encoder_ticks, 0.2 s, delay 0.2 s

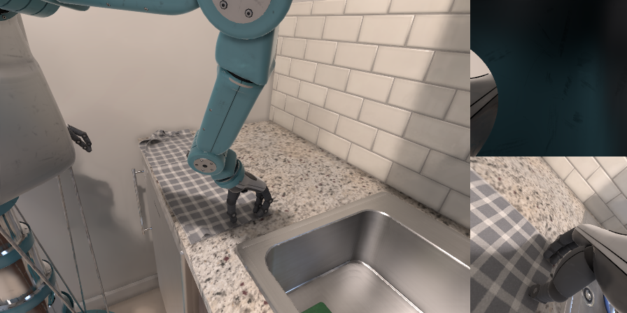R joints -7 94 -59 117 -8 -48 137, 227 -518 926, 0 0 -100, 73 -68 0, 50, tips 15 13 124, 21 78 125, 4 77 125. L joints -10 30 -48 133 -4 -57 19, 251 46 963, 14 -11 -98, -76 63 -18, 96, tips 15 12 123, 21 -106 124, 4 -106 125. Torso joints 476. Camera -243 -619 1324, 85 25 -46, 30 -95 5
1964,3115,1376,3378,1962,1497,3603,50,15,13,124,21,78,125,4,77,125,1936,2388,1504,3556,2007,1401,2262,96,15,12,123,21,-106,124,4,-106,125,476

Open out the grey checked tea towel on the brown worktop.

1963,3111,1375,3373,1961,1499,3602,27,15,19,124,21,71,125,4,72,125,1937,2387,1503,3556,2007,1400,2262,96,15,12,123,21,-106,124,4,-106,125,476
